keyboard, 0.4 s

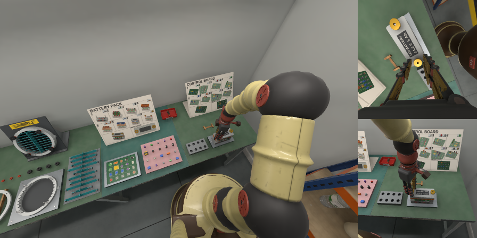R 270 814 415, 0 100 0, -14 0 -99, 35. Base. Camera 935, 0 83 56, 100 0 0

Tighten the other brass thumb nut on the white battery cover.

> a1 q43
